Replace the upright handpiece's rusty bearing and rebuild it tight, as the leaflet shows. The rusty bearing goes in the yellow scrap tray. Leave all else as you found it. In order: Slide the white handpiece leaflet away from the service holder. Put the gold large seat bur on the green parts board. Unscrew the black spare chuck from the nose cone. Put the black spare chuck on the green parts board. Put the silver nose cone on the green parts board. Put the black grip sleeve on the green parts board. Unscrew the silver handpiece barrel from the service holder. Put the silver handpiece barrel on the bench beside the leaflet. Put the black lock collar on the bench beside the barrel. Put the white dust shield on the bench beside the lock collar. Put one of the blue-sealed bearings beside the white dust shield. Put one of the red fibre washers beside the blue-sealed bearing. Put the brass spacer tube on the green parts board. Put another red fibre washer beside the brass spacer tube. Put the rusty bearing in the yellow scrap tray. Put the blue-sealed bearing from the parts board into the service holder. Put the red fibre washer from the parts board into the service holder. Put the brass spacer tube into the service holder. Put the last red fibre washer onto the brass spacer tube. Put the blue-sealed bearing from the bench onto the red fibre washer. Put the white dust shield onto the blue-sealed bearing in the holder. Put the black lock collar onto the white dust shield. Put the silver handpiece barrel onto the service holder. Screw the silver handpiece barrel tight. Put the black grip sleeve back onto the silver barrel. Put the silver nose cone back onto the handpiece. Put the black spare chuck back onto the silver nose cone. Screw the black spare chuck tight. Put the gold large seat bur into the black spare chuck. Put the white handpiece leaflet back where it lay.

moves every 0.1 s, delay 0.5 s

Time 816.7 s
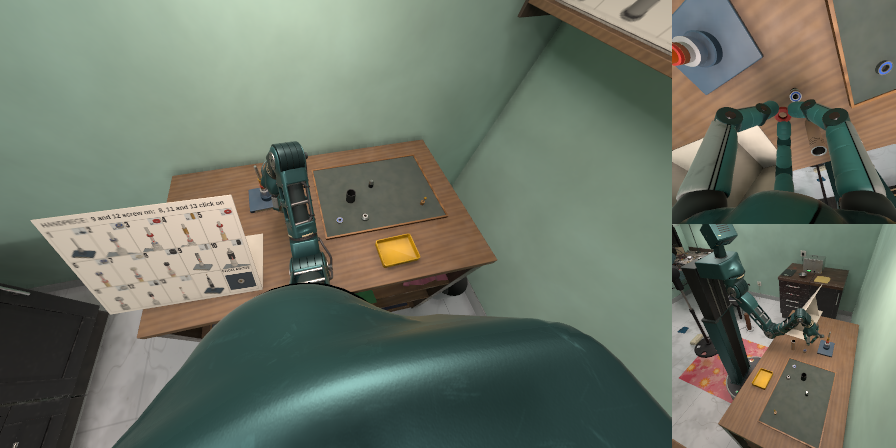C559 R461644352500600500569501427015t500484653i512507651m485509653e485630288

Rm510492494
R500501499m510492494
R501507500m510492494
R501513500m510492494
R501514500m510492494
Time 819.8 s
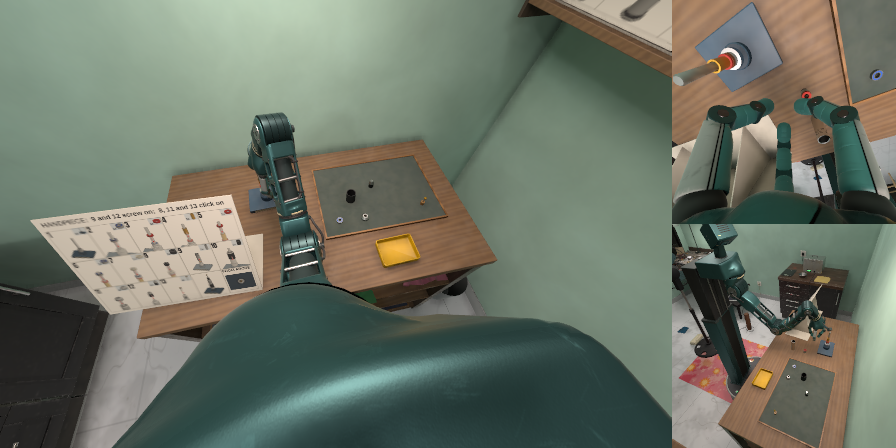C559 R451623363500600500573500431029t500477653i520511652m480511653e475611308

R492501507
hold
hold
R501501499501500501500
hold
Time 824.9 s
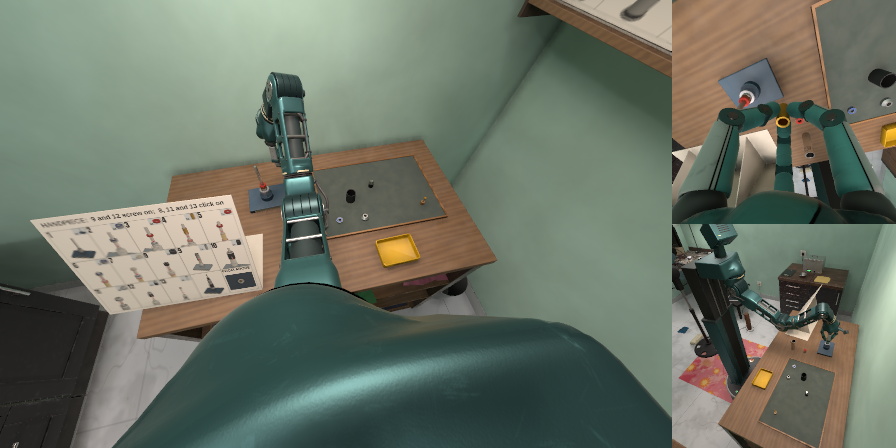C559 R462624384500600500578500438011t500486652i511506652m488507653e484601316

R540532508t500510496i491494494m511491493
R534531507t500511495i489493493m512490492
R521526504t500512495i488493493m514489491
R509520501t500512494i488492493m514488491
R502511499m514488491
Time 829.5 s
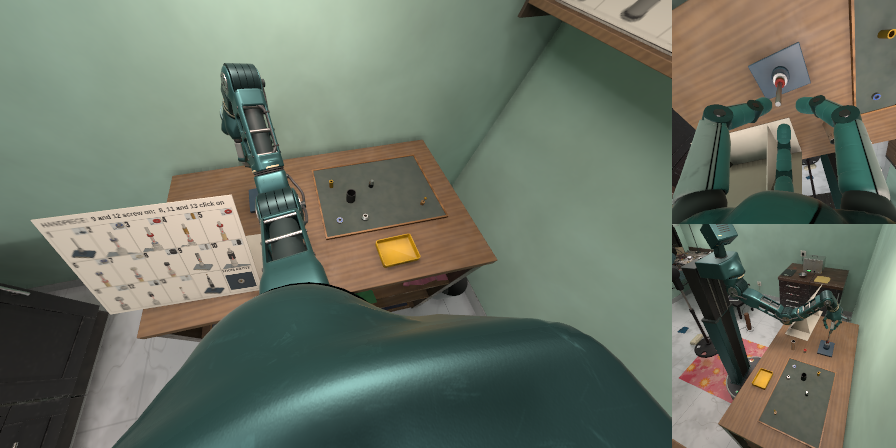C559 R436615378500600500578500437034t500475652i522513653m478512653e468595316

R500510498
R501522499
R501537499
R501547499
R501549499
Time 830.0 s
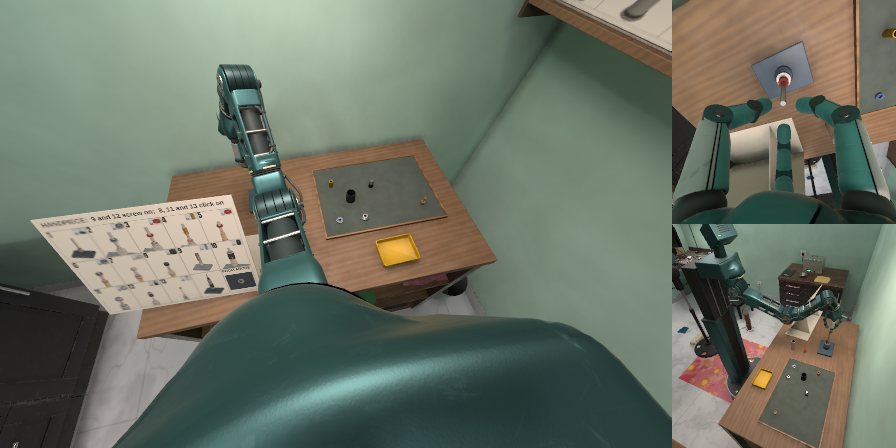C559 R436615378500600500578500437034t500475652i522513653m478512653e468596315

R501544499
R501533499
R500522499
R500510499
hold
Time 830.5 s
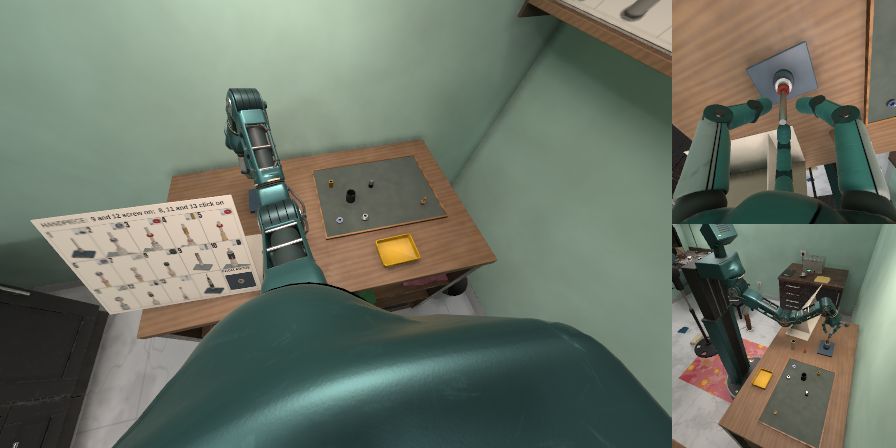C559 R436631378500600500578500437034t500475652i522513653m478512653e470605310

hold
Rt500502500i497498500m503498500
Rt500505500i495497500m505497500
Rm505497500
Rt500505501i495497500m505497500
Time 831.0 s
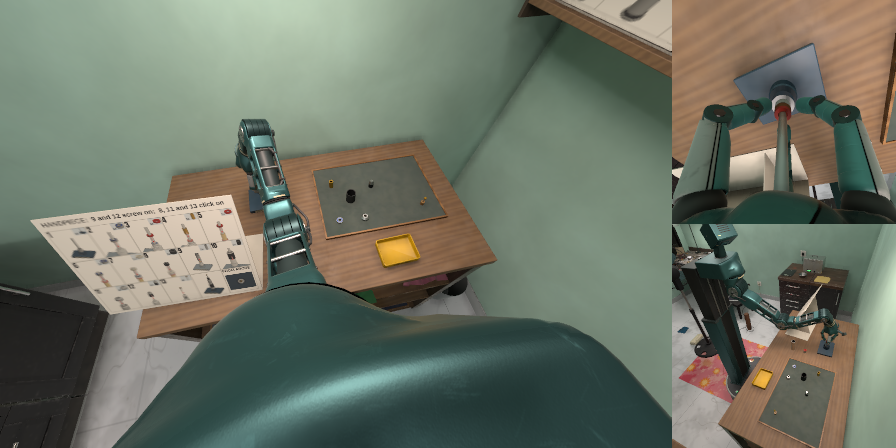C559 R436644378500600500578500437034t500475652i522513653m478512653e471609308

Rt500504501i495497500m505497500
Rt500505500i495497500m505497500
Rt500502499i495497499m501499499
Rt500504498i496498498m505497497
Rt500508496i491495495m511494494
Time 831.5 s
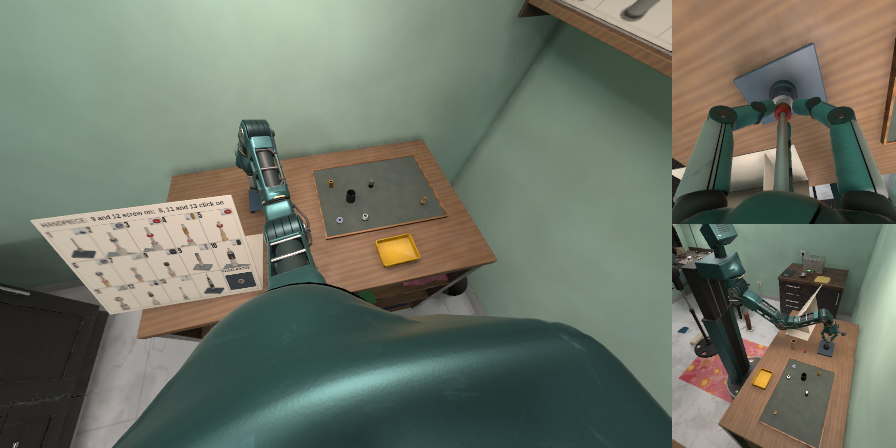C559 R436644378500600500578500437022t500480653i517510653m484509653e471609308

Rt500510496i490494494m512493494
Rt500509496
hold
hold
R500490499
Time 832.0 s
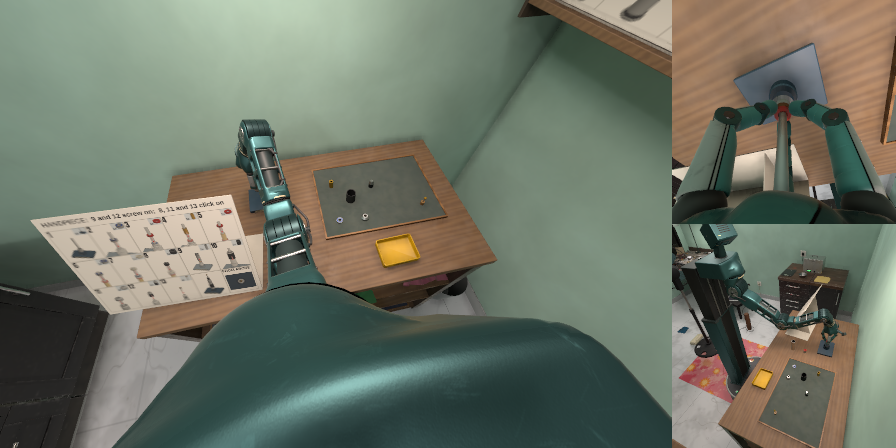C559 R436644378500600500578500437016t500483653i513508653m486508653e471609308

R500479499
R500470499
R501468499
R500467499
R500467499
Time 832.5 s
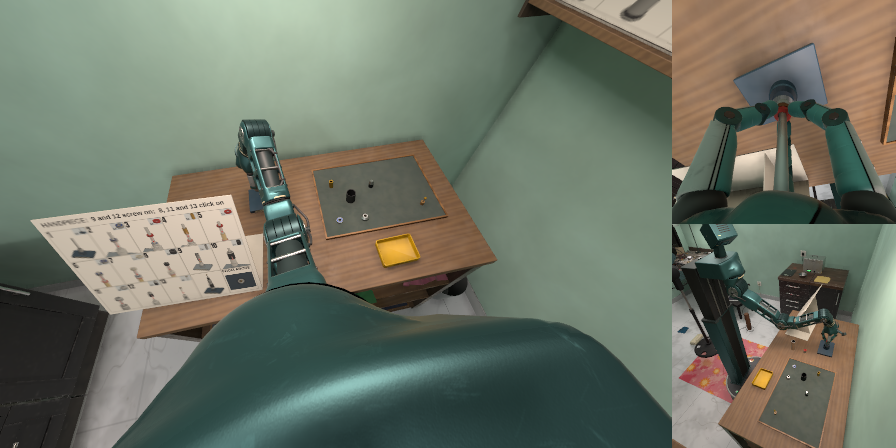C559 R436643378500600500578500437015t500483653i513507652m486508653e471609308

R500467499
R501467499
R505471500t500509496m512492494
R512477501m511493494
R523489504
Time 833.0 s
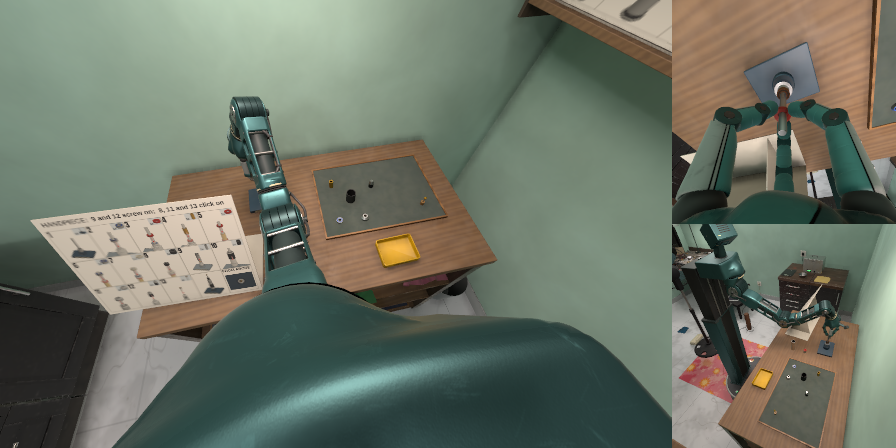C559 R436627378500600500578500437015t500483653i513507652m486508653e469602312

R534500506
R544513509
R548521510
R549527510
R549528510500500499500
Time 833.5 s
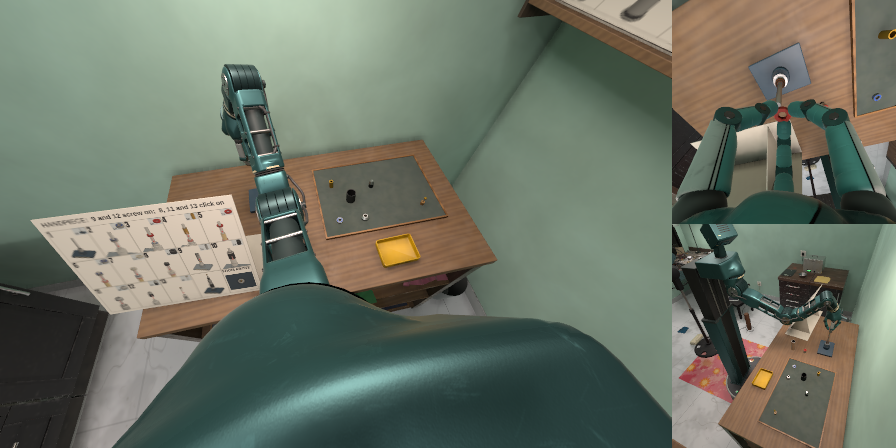C559 R440614379500600500578500437015t500483653i513507652m486508653e471595316

R549529510i492496496m511492494
R549529510i492496496m511492494
R550529510i492496496m511492494
R548528510i492496496m511492494
R543527509i492496496m511492494
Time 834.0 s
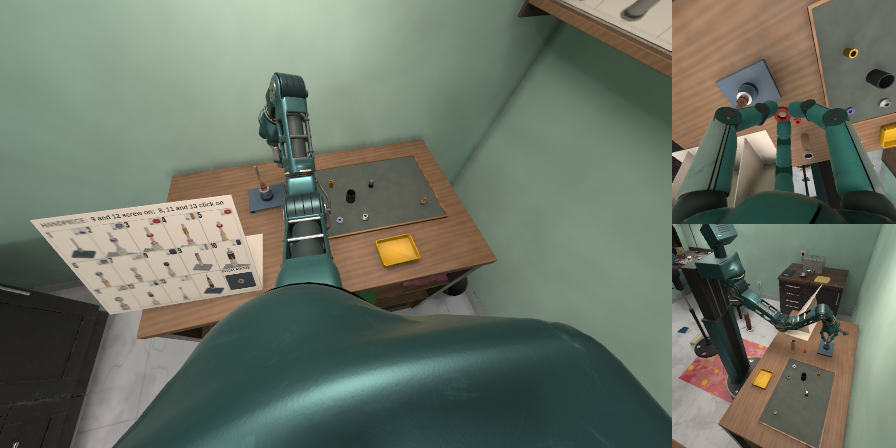C559 R464624384500600500578500437015t500483653i513507652m486508653e485601316

R536526507i492496496m511492494
R523523504i492496496m511492494
R510519501i492496496m511492494
R502512499i492496496m511492494
Ri492496496m510492494
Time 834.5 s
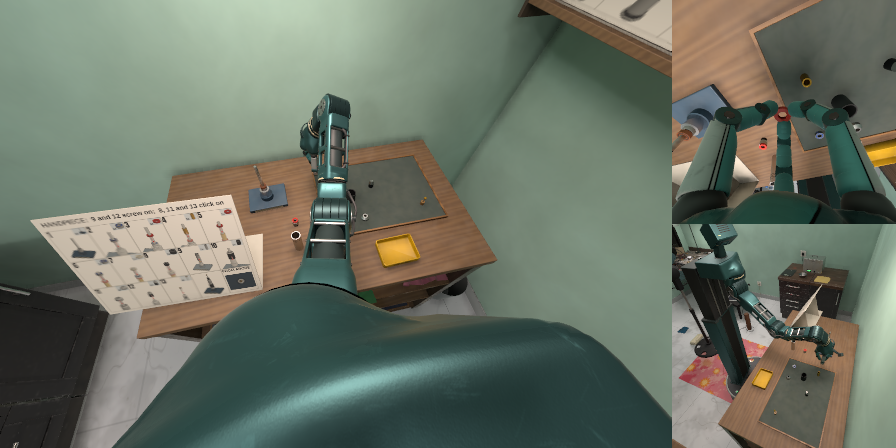C559 R488639390500600500578500437015t500483653i513507652m486508653e498603316

R500500499i492496496m511492494
Ri492496496m511492494
R500501499i492496496m511492494
R501507499i492496496m511492494
R501513498i492496496m511491494
